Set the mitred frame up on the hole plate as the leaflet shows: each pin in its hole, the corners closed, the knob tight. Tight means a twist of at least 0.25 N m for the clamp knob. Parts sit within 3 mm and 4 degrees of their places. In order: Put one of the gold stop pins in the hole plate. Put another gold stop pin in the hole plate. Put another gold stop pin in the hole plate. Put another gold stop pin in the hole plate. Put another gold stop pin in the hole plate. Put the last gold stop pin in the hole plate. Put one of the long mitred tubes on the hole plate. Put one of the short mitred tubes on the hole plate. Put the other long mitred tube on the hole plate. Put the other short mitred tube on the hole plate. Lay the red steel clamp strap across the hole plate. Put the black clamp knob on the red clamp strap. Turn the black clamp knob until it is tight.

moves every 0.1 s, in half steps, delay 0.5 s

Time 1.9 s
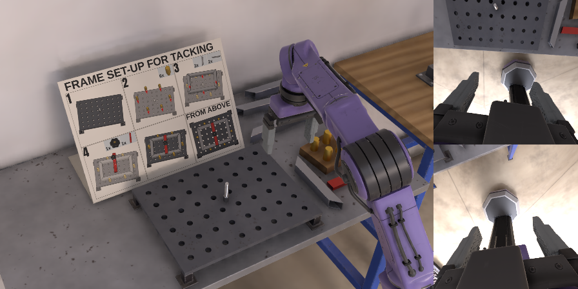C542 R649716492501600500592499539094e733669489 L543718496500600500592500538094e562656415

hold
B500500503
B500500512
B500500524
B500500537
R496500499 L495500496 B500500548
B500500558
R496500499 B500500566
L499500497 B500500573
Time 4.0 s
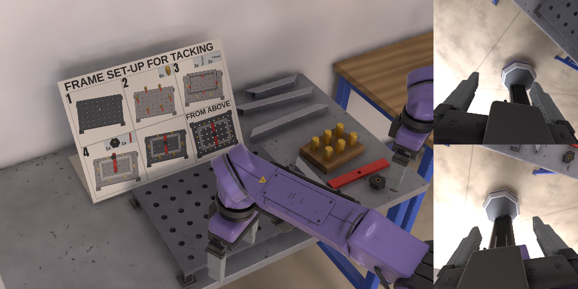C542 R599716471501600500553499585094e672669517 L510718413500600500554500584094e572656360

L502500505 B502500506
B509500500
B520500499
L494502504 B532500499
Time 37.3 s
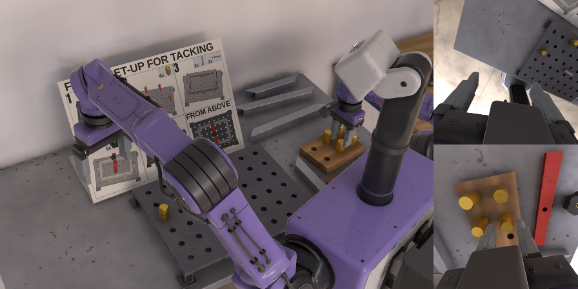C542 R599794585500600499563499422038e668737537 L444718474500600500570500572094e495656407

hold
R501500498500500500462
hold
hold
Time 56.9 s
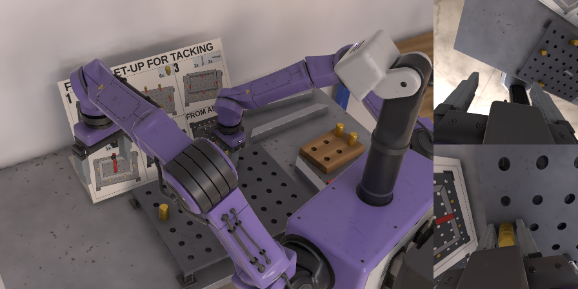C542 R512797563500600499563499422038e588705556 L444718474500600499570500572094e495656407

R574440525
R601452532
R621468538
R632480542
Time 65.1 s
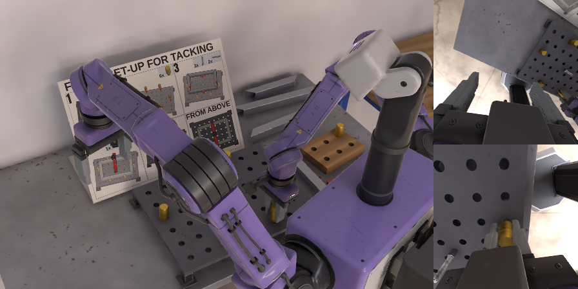C542 R543792508500600499563499422024e598696556 L444718474500600499570500572094e495656407

hold
hold
R500502500
hold
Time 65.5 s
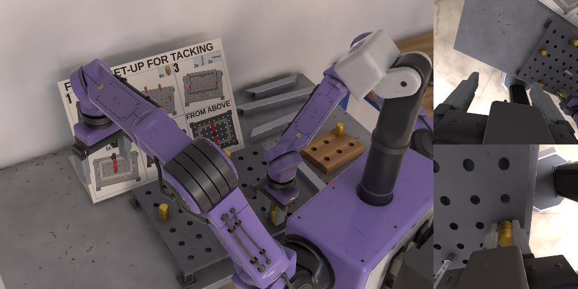C542 R543795508500600499563499422024e597698557 L444718474500600500570500572094e495656407

hold
R500504500500500500514
hold
hold
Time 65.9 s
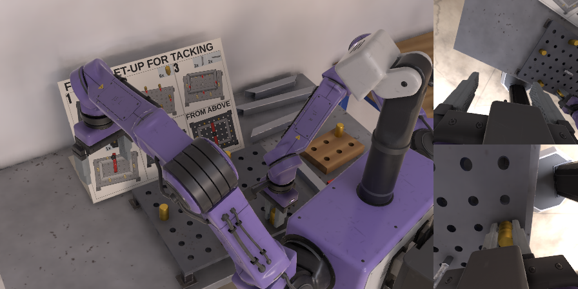C542 R543796508500600499563499422024e596698557 L444718474500600500570500572094e495656407

hold
hold
hold
R500488500
R500474500
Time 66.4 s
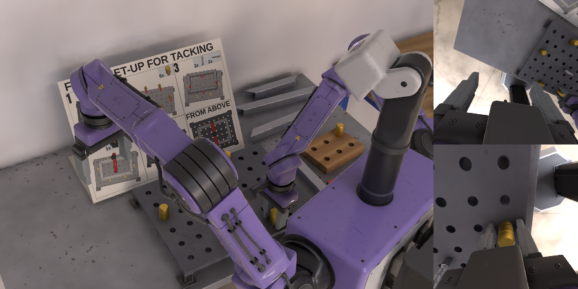C542 R543797508500600499563499422038e596699557 L444718474500600499570500572094e495656407

R502456501
R505444504
R512436518
R522434537
R537442562
R554452586
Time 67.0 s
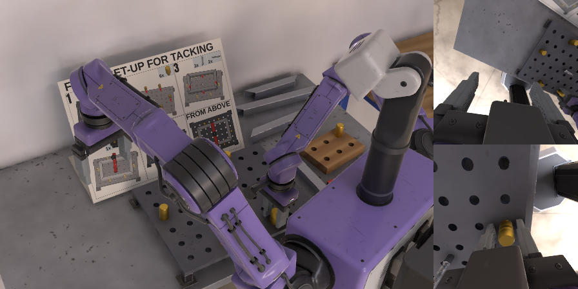C542 R543795508500600499563499422038e596698557 L444718474500600499570500572094e495656407

R567466607
R571478619
R573490624
R573496624
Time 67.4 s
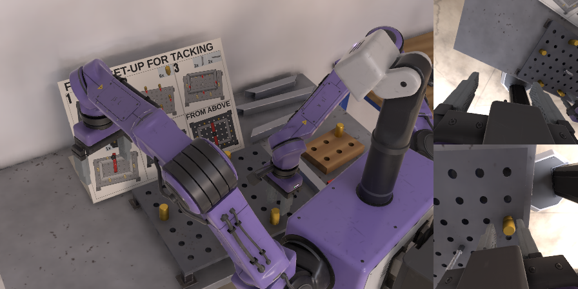C542 R545784512500600499563500422038e604693557 L444718474500600500570500572094e495656407

R573500620
R571500617
R571500617
R571498617
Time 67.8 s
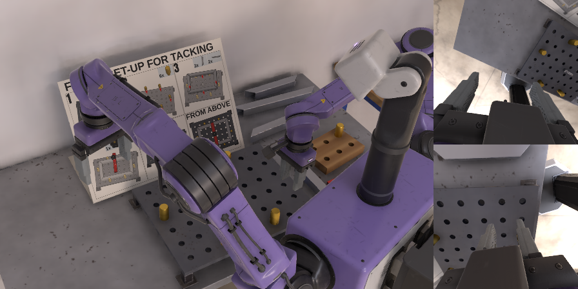C542 R555778529499600499563500422038e626693557 L444718474500600500570500572094e495656407

R573498620
R572498622
R575500623e541584473
R579504620e529560477
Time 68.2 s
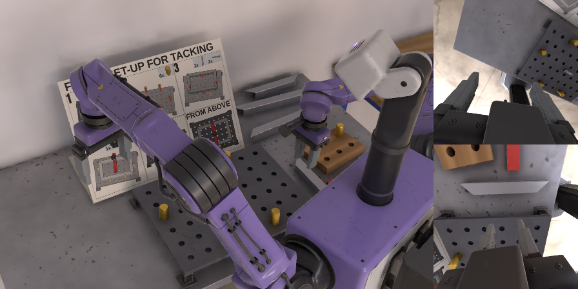C542 R567778548499600499563500422038e647702553 L444718474500600500570500572094e495656407

R580506616e521540480
R579508614e512524487
R576518610e504510495
R571532608
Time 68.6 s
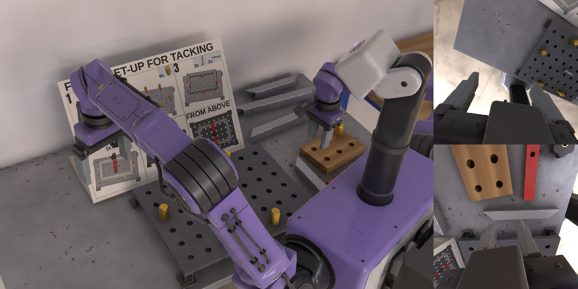C542 R578777568499600499563500422038e660717548 L444718474500600500570500572094e495656407

R565554595
R554572580
R537582554
R518584531
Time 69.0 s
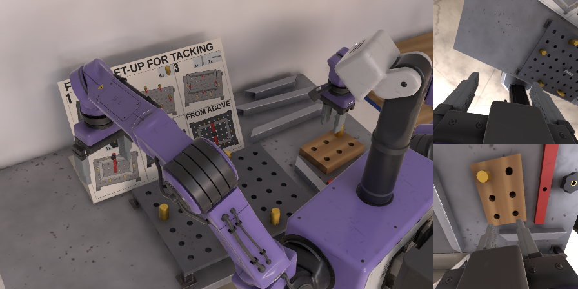C542 R590778587499600499563499422038e663726544 L444718474500600500570500572094e495656407

R506574511
R503562503
R504546501
R501532503
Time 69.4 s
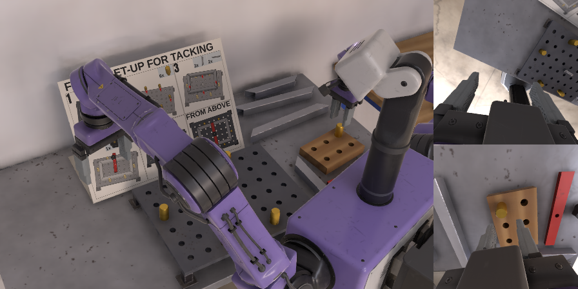C542 R600787602500600498563499422038e663724545 L444718474500600500570500572094e495656407

R501518503
hold
hold
R500500500500500500462
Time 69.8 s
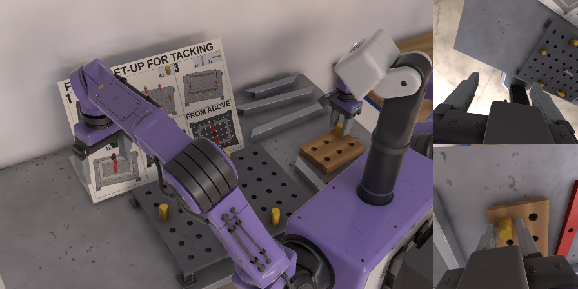C542 R601799604500600499563499422038e660719548 L444718474500600500570500572094e495656407

hold
hold
hold
hold
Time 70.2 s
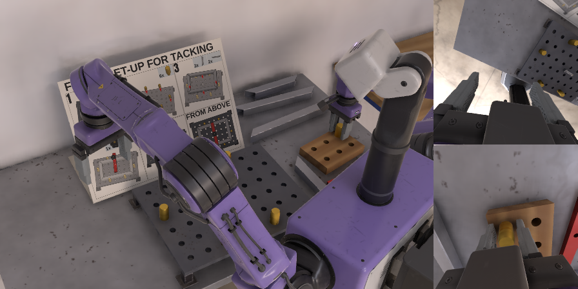C542 R602802604500600499563499422038e658717549 L444718474500600499570500572094e495656407

hold
R500492500
R500482500
R500464500
R497450497
R495434491
R487426484
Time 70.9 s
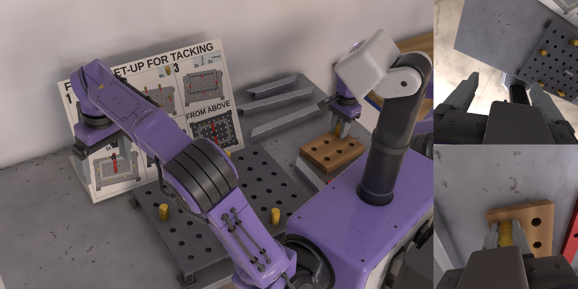C542 R602802604500600499563499422024e658717549 L444718474500600499570500572094e495656407

R475420471
R460418454
R444424430
R432436412
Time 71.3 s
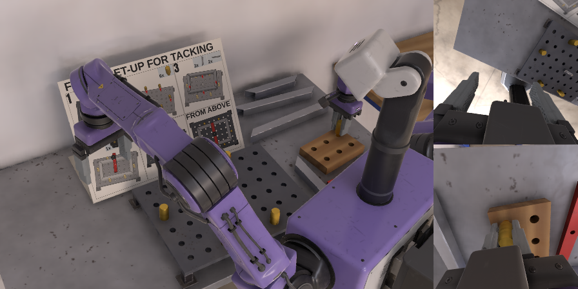C542 R602797604500600499563499422024e660719548 L444718474500600499570500572094e495656407

R423458398
R418476394
R417488391
R417494389
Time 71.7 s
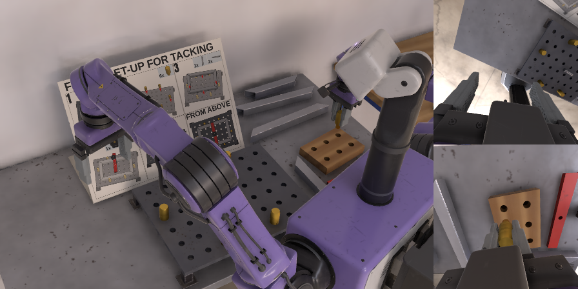C542 R598785601500600499563499422024e662724545 L444718474500600499570501572094e495656407

R417496389
R416496387
R414500386499500502500
R414508386
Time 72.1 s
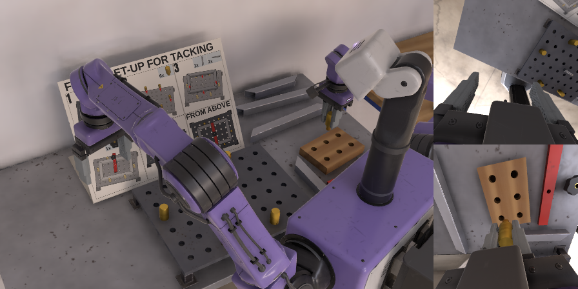C542 R587777586500600500563499422024e661721546 L444718474500600499570501572094e495656407

R418518394
R421526406
R434536422
R447544438
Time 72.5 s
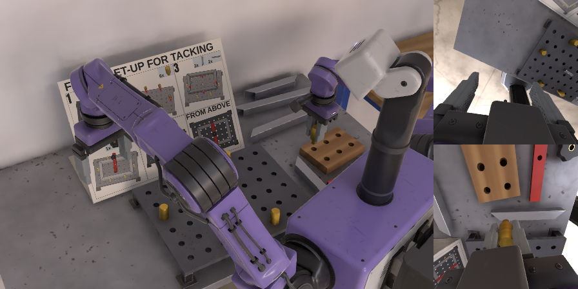C542 R573776568501600500563499422024e654709551 L444718474500600499570501572094e495656407

R468550457
R481550473
R492542488
R495532496
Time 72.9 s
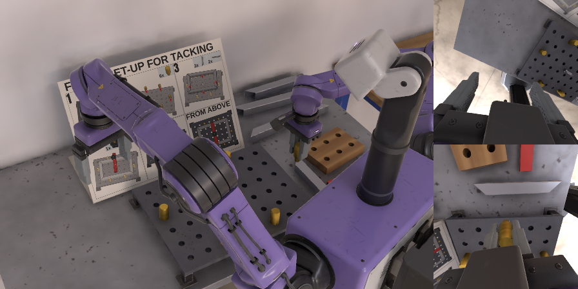C542 R560778551501600500563500422024e640698555 L444718474500600499570501572094e495656407

hold
hold
hold
hold
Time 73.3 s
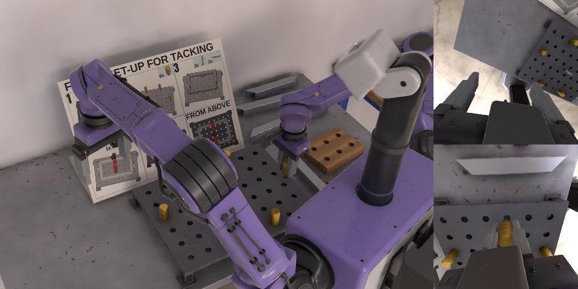C542 R553786543501600500563500422024e628697558 L444718474500600499570500572094e495656407

R501500498
hold
R501500496
R501502498
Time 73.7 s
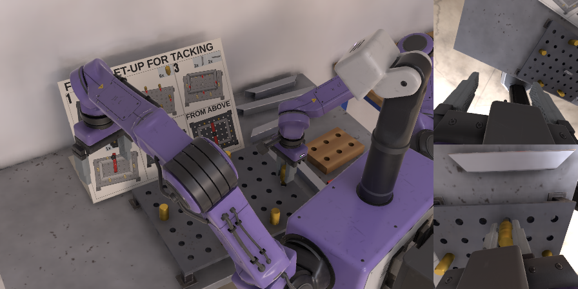C542 R552790543500600499563500422024e626698559 L444718474500600499570500572094e495656407

R501504498
R501506498
R501508498
R500508500
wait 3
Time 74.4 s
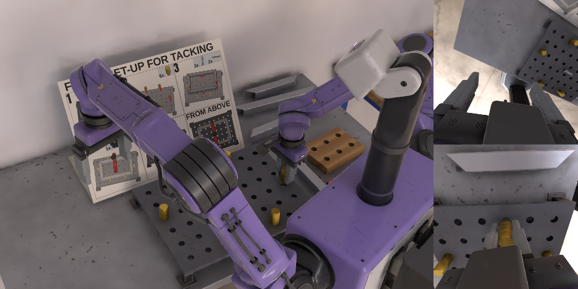C542 R552790542500600499563500422024e626698559 L444718474500600499570500572094e495656407

R500502500
R500506500
R500512500
R500514500
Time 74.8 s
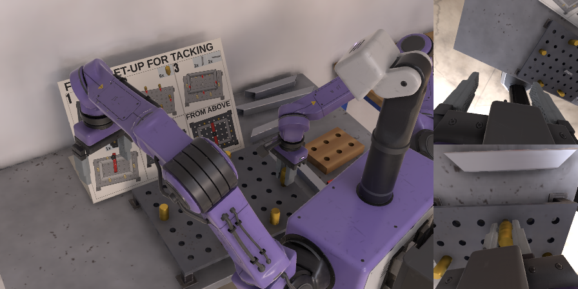C542 R552792542500600499563499422024e625699559 L444718474500600499570500572094e495656407

R502516501
R502516501
R502514501
R501510498
R501506498
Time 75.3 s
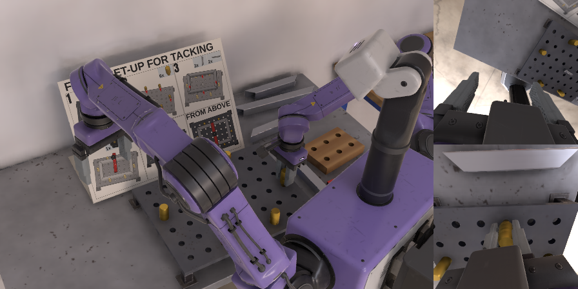C542 R552793542500600499563500422024e625699559 L444718474500600499570500572094e495656407

hold
hold
R500504500500500500524
hold
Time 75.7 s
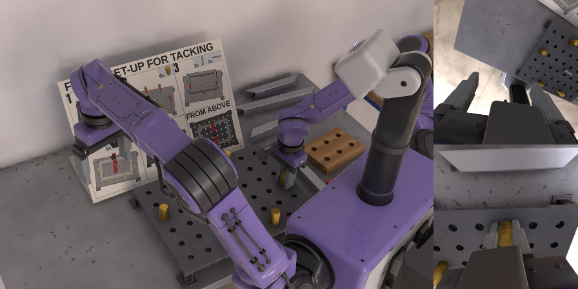C542 R552796542500600499563499422024e624700559 L444718474500600499570500572094e495656407

hold
R500500500
hold
hold
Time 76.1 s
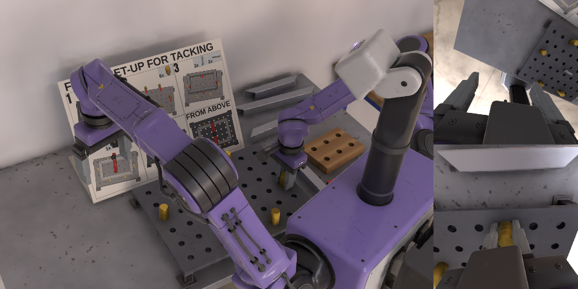C542 R552796542500600500563500422024e624700560 L444718474500600500570500572094e495656407

R501488498
R501476498
R500460500
R500450504
R501438518
R504434534500502500500
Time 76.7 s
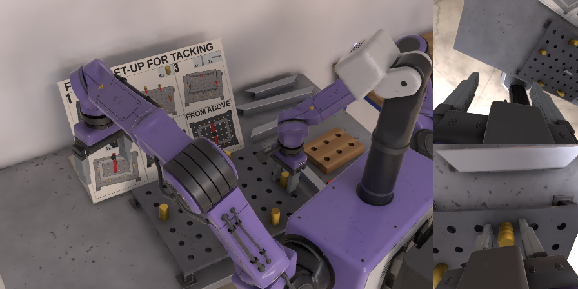C542 R552797542500600500563500422048e624700560 L444718474500600500570500572094e495656407

R507440563
R512454589498504499500
R516472610498504499500
R517488623500504500500
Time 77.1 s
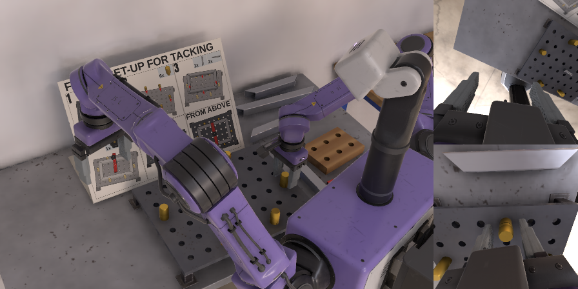C542 R552791542500600500563500422048e626699559 L444718474500600499570500572094e495656407

R519500630501504498500
R517506634503506499500
R517506634
R518506632501506498500
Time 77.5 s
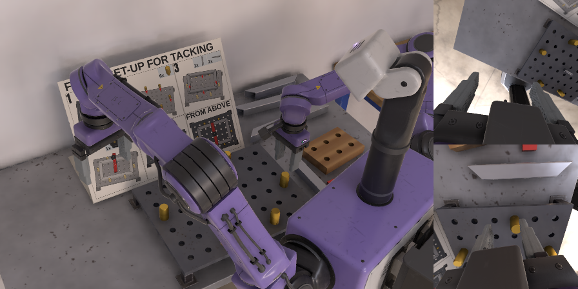C542 R553782551499600499562500422048e632696557 L444718474500600500570500572094e495656407

R520506633
R522510634500504500500
R522516634502504501500
R522524634502506501500
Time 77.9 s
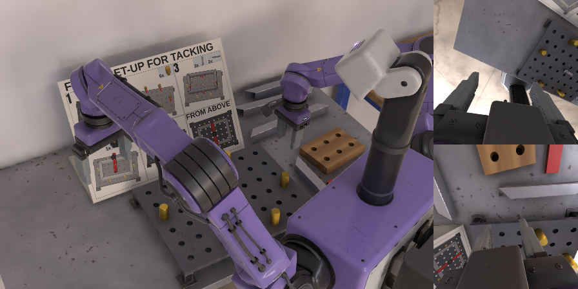C542 R556780571500600499560499420048e635698557 L444718474500600500570500572094e495656407

R521536631
R519548624502504501500
R514566600502504501500
R512582572
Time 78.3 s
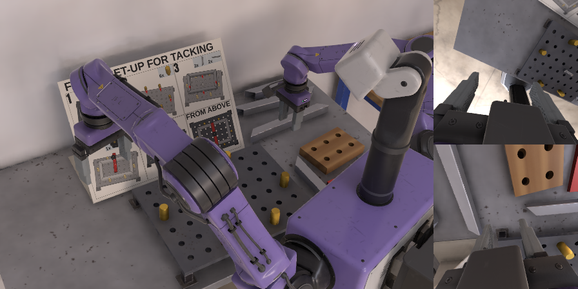C542 R559781593500600498558498418048e631699558 L444718474500600500570500572094e495656407

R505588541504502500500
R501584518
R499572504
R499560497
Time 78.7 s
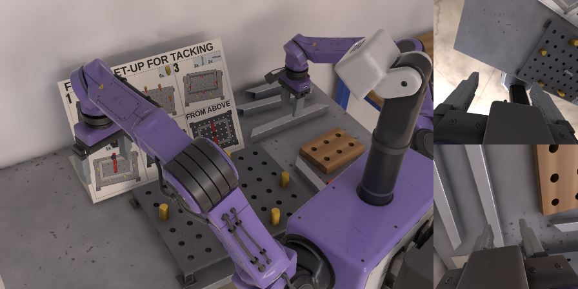C542 R563786615500600498556498417048e621704561 L444718474500600500570500572094e495656407

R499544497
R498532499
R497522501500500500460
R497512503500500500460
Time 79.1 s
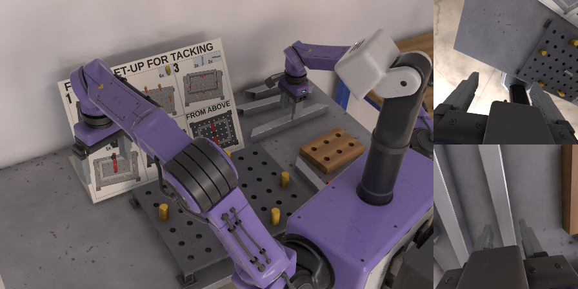C542 R564799624500600499554499416048e612713562 L444718474500600499570501572094e495656407

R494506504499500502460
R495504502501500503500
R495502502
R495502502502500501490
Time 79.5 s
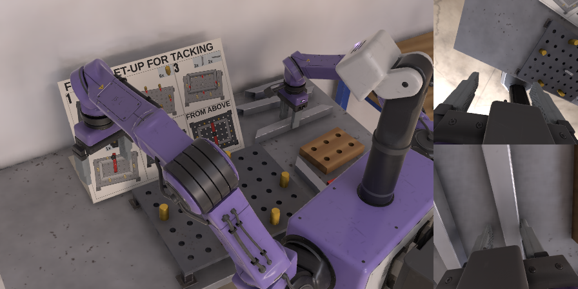C542 R565807624500600499554499416049e611718562 L445718473500600500570500572094e495656407

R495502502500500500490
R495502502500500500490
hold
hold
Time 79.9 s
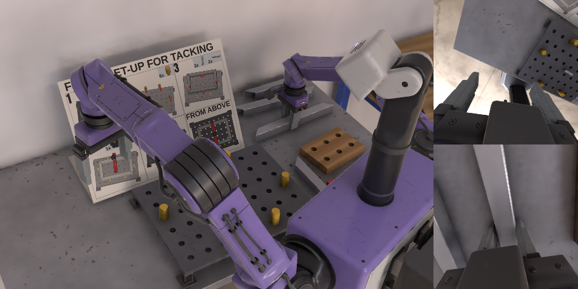C542 R565808624500600499554499416029e610719562 L445718473500600500570500572094e495656407

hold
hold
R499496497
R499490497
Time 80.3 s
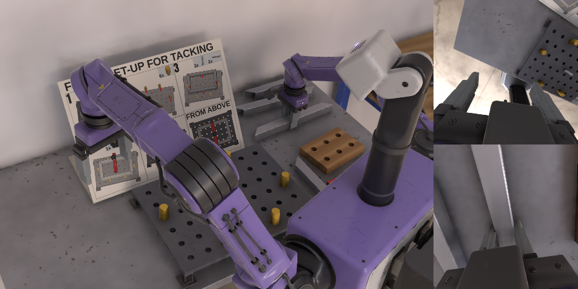C542 R564808624500600499554499416030e610719562 L445718473500600500570500572094e495656407

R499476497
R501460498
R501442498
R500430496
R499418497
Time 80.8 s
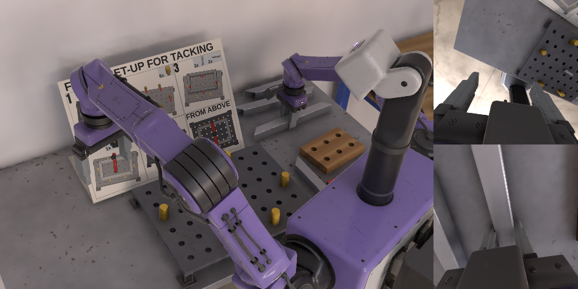C542 R564808624500600499554499416030e610719562 L444718474500600500570500572094e495656407

R498410495
R496402488
R492398473
R483402452
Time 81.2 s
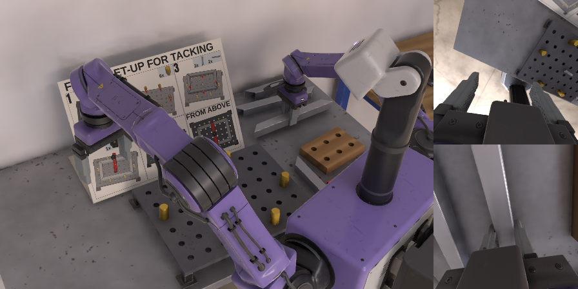C542 R564804624500600499554499416030e612716562 L444718474500600499570501572094e495656407

R475412429500502500500
R465434410
R461454398
R458472390
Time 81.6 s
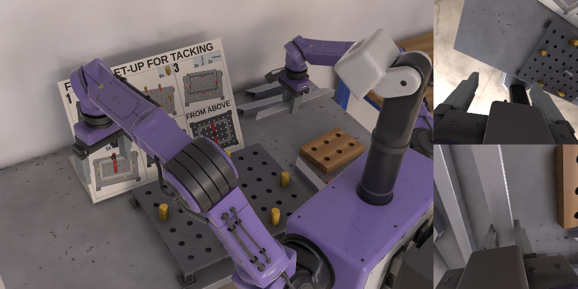C542 R564791623500600499554500416030e616708562 L444718474500600499570501572094e495656407

R459484387
R458488386
R459490387
R459494387498502499500
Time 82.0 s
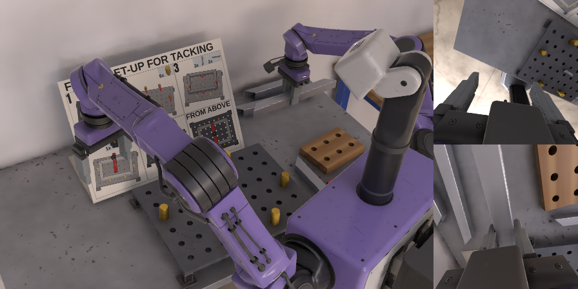C542 R561777614500600500553500415030e622700560 L444718474500600499570501572094e495656407

R462498386
R458500384
R456498385
R454496389
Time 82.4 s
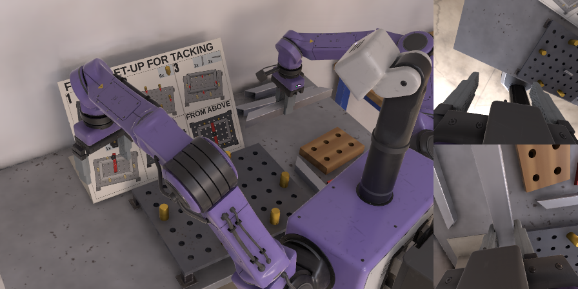C542 R554773596500600500553500415030e626696558 L444718474500600499570501572094e495656407

R455496391500500500500
R460496391
R461498387
R463498388499500502500
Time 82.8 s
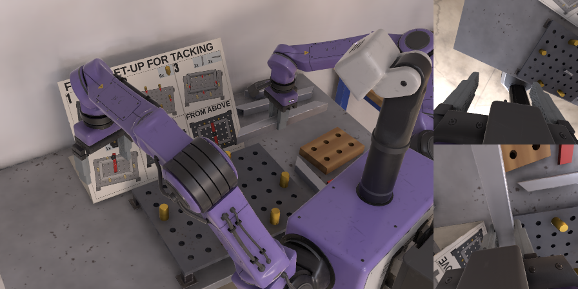C542 R547773578500600499552499415030e626694557 L444718474500600499570501572094e495656407

R461498387
R459496388499502502500
R457496388
R458498386
